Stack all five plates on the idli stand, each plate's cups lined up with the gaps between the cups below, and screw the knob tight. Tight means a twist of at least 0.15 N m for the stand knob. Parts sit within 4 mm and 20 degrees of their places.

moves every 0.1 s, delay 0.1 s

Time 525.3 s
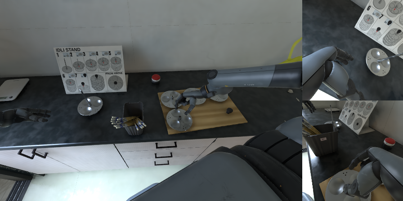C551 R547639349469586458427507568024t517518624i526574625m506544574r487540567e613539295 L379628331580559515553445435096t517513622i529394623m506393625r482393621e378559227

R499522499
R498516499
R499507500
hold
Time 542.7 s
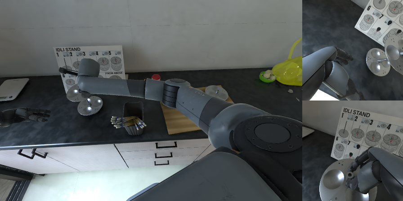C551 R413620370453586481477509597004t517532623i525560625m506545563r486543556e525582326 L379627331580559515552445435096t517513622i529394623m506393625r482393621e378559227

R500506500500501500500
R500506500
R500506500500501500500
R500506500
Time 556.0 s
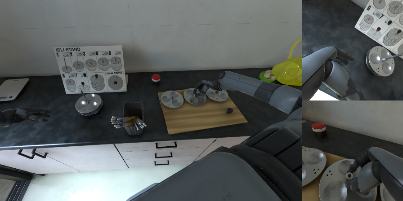C551 R581654391451586486485508599004t516530623i524557625m506544572r487541563e612570296 L379628331580559515552445435096t517513622i529394623m506393625r482393621e378559227

Rt503510497m500500497r500500497
hold
Rm500500497r500501497
R501496500
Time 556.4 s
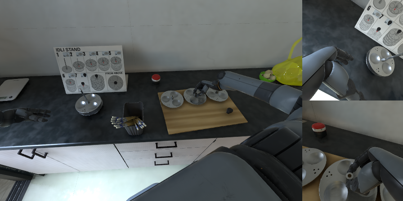C551 R581654391451586486485508599004t516530623i524557625m506544568r487541560e612570296 L379628331580559515552445435096t517513622i529394623m506393625r482393621e378559227

R501489500m500500497r500501498
R500482500e503484501
R498476500500499500500
R494471501t503510498m500501498r500501499
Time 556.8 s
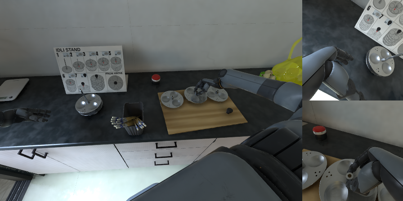C551 R581649391451586486485508599004t516530623i524557625m506544565r487542557e613567296 L379628330580559515552445435096t517513622i529394623m506393625r482393621e378560227

R487468501
R478468501500499500500
R468470501
R460472501500499500500
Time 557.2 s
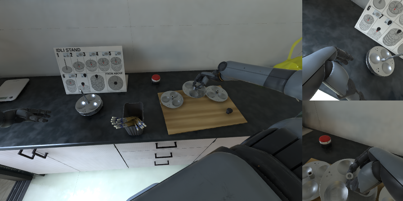C551 R574636392452586485484508598004t516530623i524557625m506545563r486543557e614556296 L379628331580559515552445435096t517513622i529394623m506393625r482393621e378560227

R455473501500498501500
R452475500
R451477499500499500500
R452479497500499500500
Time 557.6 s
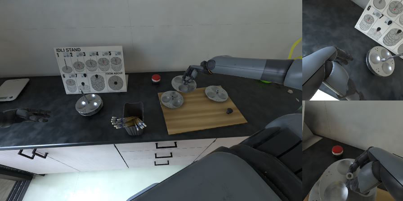C551 R554625392452586484482508598004t516530623i524557625m506545563r486543557e612548299 L379628331580559515552445435096t517513622i529394623m506393625r482393621e378560227

R454482495
R456485494500499501500
R457486493
R458486491
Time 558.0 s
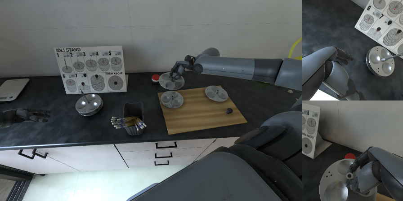C551 R535618390452586483480508598004t516530623i524557625m506545563r486543557e610549303 L379628331580559515552445435096t517513622i529394623m506393625r482393621e378560227

R459487489500499500500
R458488487
R457488487500499501500
R456488487501499501500
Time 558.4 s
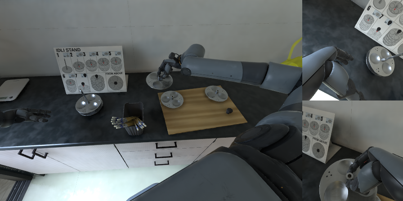C551 R516613385452586483479508597004t516530623i524557625m506545563r486543557e608556307 L379628331580559515552445435096t517513622i529394623m506393625r482393621e378560227

R456488487
R456489486500499500500
R456490486500498500500e478517519
R456492486
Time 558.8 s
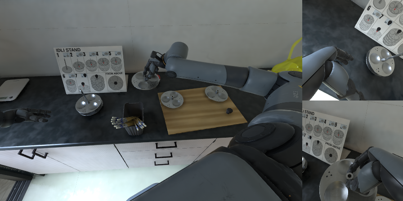C551 R497608380452586482478507597004t516530623i524557625m506545563r486543557e601565313 L379628331580559515553445435096t517513622i529394623m506393625r482393621e378559227

R456494487500499500500
R456495488
R456496489500499500500t504511497
R455497490
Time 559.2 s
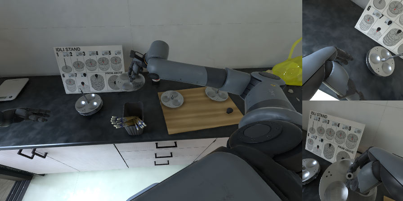C551 R478605374453586482476508597004t516530623i524557625m506545563r486543557e589572321 L379627330580559515553445435096t517513622i529394623m506393625r482393621e378559227

R453499492500499501500e462511515
R452500494
R453500496
R453500498
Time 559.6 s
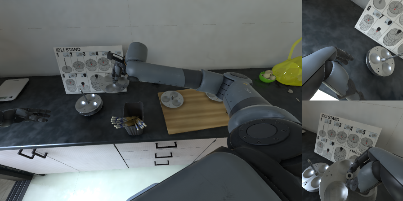C551 R458605371453586481475508596004t516531623i524557625m506545563r486543557e573578328 L379628331580559515553445435096t517513622i529394623m506393625r482393621e378559227

R454500499
R455500499501499500500
R456501498e459497504
R456501497
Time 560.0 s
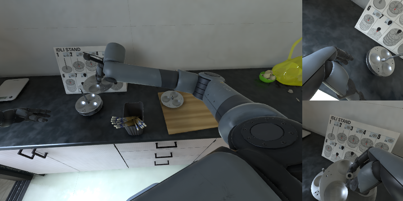C551 R438605371453586480474508596004t516531623i524557625m506545563r486543557e553580331 L379628331580559515553445435096t517513622i529394623m506393625r482393621e378559227

R457501497
R461504497500500501500
R467508497
R475510497
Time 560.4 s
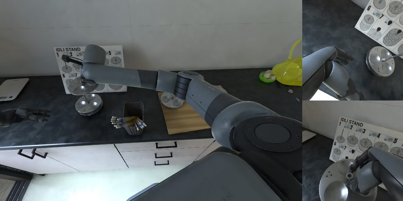C551 R420607370453586480473508596004t516531623i524557625m506545563r486543557e536578331 L379628331580559515552445435096t517513622i529394623m506393625r482393621e378559227

R482511498
R489508499
hold
hold
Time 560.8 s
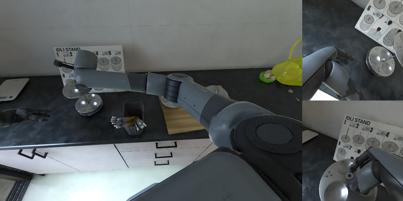C551 R413611369453586480473508596004t516531623i524557625m506545563r486543557e527579328 L379628331580559515552445435096t517513622i529394623m506393625r482393621e378559227

hold
hold
hold
R500500500
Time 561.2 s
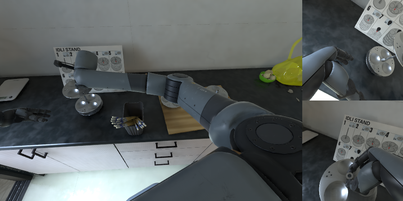C551 R413611369453586480474507596004t516531623i524557625m506545563r486543557e527579328 L379628331580559515552445435096t517513622i529394623m506393625r482393621e378559227

R500502501
R501504502
R501504503
R501504502
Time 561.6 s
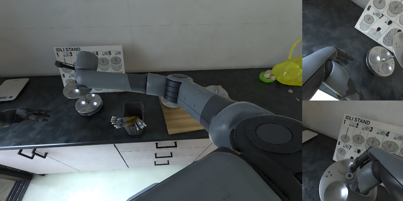C551 R413612370453586481474507596004t516531623i524557625m506545563r486543557e527579328 L379628331580559515552445435096t517513622i529394623m506393625r482393621e378559227

R500503501500500499500
R500504501
R500504501
R500505501
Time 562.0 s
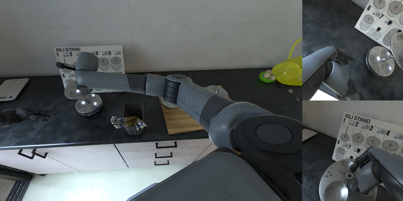C551 R413614370454586480474508596004t516531623i524557625m506545563r486543557e526579328 L379628331580559515552445435096t517513622i529394623m506393625r482393621e378559227

R500504500e500498501
R500505500
R501505500
R500506500
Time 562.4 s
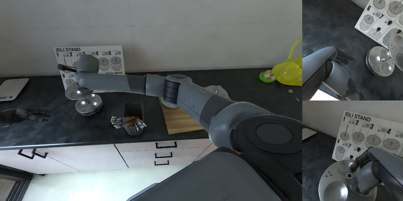C551 R413616371454586480474508596004t517531623i524557625m506545563r486543557e526579328 L379628331580559515552445435096t517513622i529394623m506393625r482393621e378559227

R500506501
R501506501
R501505500
R500506500500499500500
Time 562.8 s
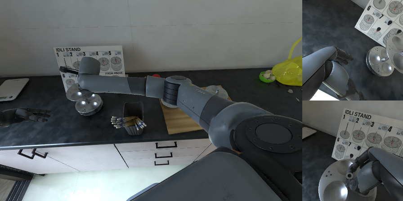C551 R413619371454586480474508596004t517530623i524557625m506545563r486543557e526580327 L379628331580559515552445435096t517513622i529394623m506393625r482393621e378559227

R500506500
R500505500
R500505500
R501506500
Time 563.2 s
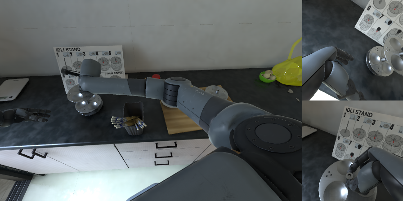C551 R413621371454586480473508596004t517530623i524557625m506545563r486543557e526581327 L379628331580559515552445435096t517513622i529394623m506393625r482393621e378559227

R501506500
R500506500500499500500
R500505500
R500505500
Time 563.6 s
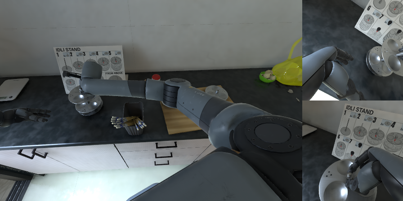C551 R413624371454586480472508596004t517530623i524557625m506545563r486543557e526582326 L379628331580559515552445435096t517513622i529394623m506393625r482393621e378559227

R500504500
R500504500
R500505500500499500500
R500505500
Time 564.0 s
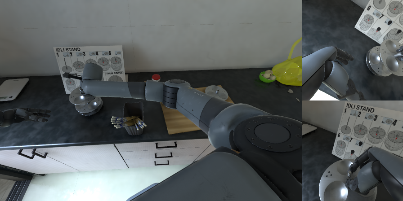C551 R413626371454586479472508596004t517530623i524557625m506545563r486543557e525583326 L379628331580559515552445435096t517513622i529394623m506393625r482393621e378559227

R500505500
R500505500
R500505500500499501500
R501505500
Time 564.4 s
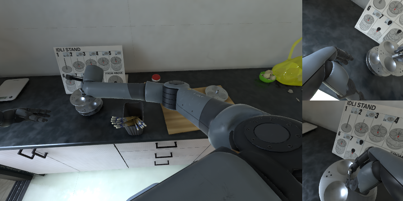C551 R413628371454586479471508595004t517530623i524557625m506545563r486543557e525584325 L379628331580559515552445435096t517513622i529394623m506393625r482393621e378559227

R501506501
R500506500
R500506500
R500506500500499500500
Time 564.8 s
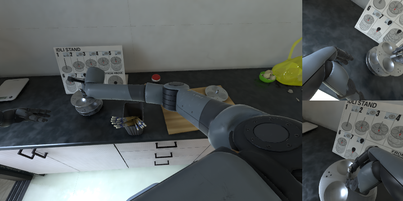C551 R413631371454586479470508595004t517530623i524557625m506545563r486543557e525585325 L379628331580559515552445435096t517513622i529394623m506393625r482393621e378559227

R500505501
R500505501
R500506501
R500506501
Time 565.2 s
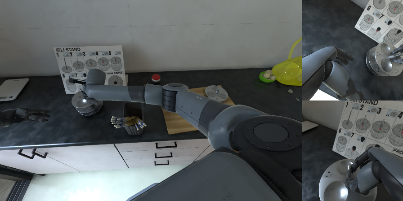C551 R413633371454586478469508595004t517530623i524557625m506545563r486543557e524586324 L379628331580559515552445435096t517513622i529394623m506393625r482393621e378559227

R500506501500499500500
R500506501
R500506500
R500505500t501511497i499491497
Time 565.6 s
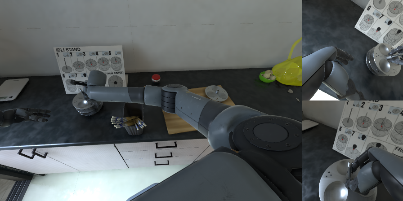C551 R413636371454586478468508595004t517530623i524557625m506545563r486543557e524586323 L379628331580559515552445435096t517513622i529394623m506393625r482393621e378559227

R500505500
R500504500
R500505500
R500504500
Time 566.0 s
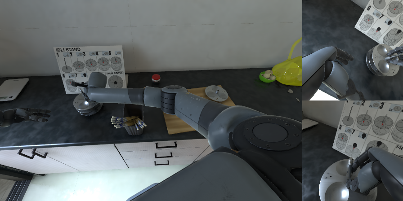C551 R413638371454586478468508595004t515530623i524557625m506545563r486543557e523587323 L379628331580559515552445435096t517513622i529394623m506393625r482393621e378559227

R500499500
hold
R500500501
hold
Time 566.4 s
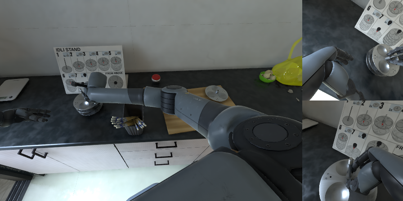C551 R413638371454586478468508595004t515531623i524557625m506545563r486543557e523587323 L379628331580559515552445435096t517513622i529394623m506393625r482393621e378559227

Rt504511497
hold
Rt502507498i499494498
Rt500502500i500499500
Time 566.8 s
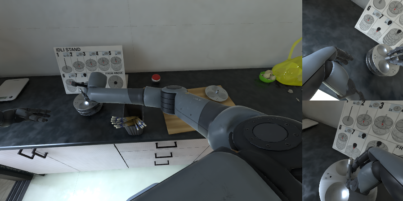C551 R413638371454586478468508595004t516530623i524557625m506545563r486543557e523587323 L379628331580559515552445435096t517513622i529394623m506393625r482393621e378559227

Rt499500500i500501500
Rt500499500i500501500
Rt500498500i500502500
Rt500498500i500503500
Rt501493500i501509500m500499503r500499502
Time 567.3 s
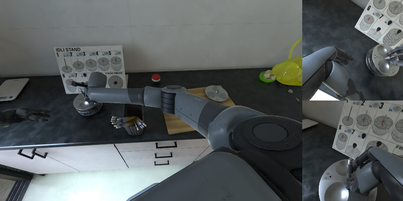C551 R413638371454586478468508595008t515528624i525559625m506545563r486543557e523587323 L379628331580559515552445435096t517513622i529394623m506393625r482393621e378559227

Rt501489500i501514500m500500506r500498506
Rm500500506r500497507
Rt501496500m500500506r500499506
Rm500500505r500500504
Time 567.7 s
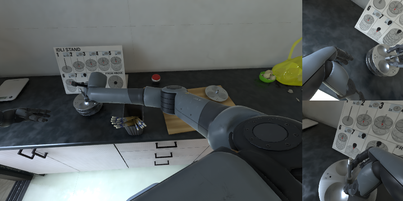C551 R413638371454586478468508595023t516519624i526572625m506544568r487541562e523587323 L379628331580559515552445435096t517513622i529394623m506393625r482393621e378559227

Rm500500505r500500503
Rm500500503
hold
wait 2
R505494501
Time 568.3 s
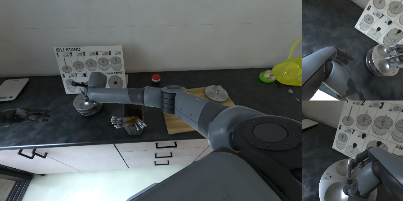C551 R413638371454586478468508595024t517518624i526574625m506544575r487540566e523587323 L379628331580559515552445435096t517513622i529394623m506393625r482393621e378559227

R511488502
R519482505
R525479506
R533477508
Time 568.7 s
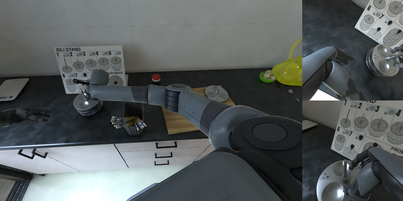C551 R417633372454586478469508595024t517518624i526574625m506544575r487540566e529587325 L379628331580558515552445435096t517513622i529394623m506393625r482393621e378559227

R540477509
R545478508500501499500e544492509
R547479505
R547483504499501500500
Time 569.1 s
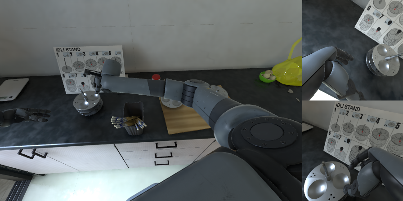C551 R433624375454586479469507595024t517518624i526574625m506544575r487540566e545585329 L379628331580558515552445435096t517513622i529394623m506393625r482393621e378559227

R548487504
R548492506
R549496508500501500500e543489494
R550500508500502500500
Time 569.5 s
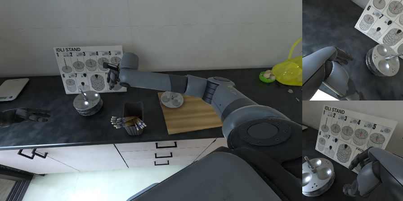C551 R453618377454586479471507595024t517518624i526574625m506544575r487540566e564583328 L379628331580558515552445435096t517513622i529394623m506393625r482393621e378559227

R551502507499502500500
R552503507499503500500
R552503509500503500500
R552504509500502499500
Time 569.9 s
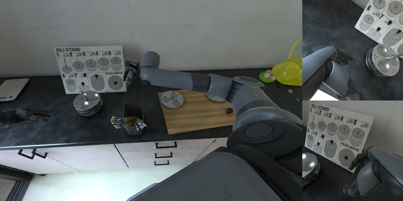C551 R475618380453586481474507596024t517518624i526574625m506544575r487540566e583578323 L379628331580558515552445435096t517513622i529394623m506393625r482393621e378559227

R551505508499502499500e533478484
R550505509499503500500
R548505508500503500500
R546507505500503500500
